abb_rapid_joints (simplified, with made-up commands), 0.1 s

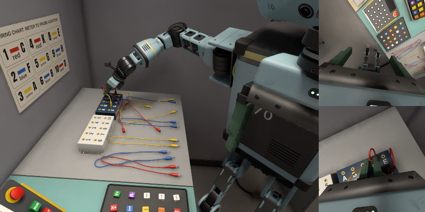R joints 85 106 -96 100 54 -44 68, 315 -736 83, 35 -46 -81, -79 -62 1, 10. L joints 126 21 -76 76 -75 114 -119, 486 115 416, 0 -1 -100, 0 -100 1, 110. Torso joints 486. Base. Camera 696 134 587, -56 -63 -53, -77 63 7
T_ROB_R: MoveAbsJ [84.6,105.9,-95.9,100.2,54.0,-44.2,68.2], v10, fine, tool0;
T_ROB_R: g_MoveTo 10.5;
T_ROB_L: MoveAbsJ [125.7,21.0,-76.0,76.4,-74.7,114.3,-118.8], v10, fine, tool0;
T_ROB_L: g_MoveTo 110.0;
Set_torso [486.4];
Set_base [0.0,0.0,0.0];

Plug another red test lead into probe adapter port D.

T_ROB_R: MoveAbsJ [84.3,105.3,-96.6,99.7,53.3,-43.5,69.1], v40, fine, tool0;
T_ROB_R: g_MoveTo 0.0;
Set_base [-0.1,0.1,0.0];
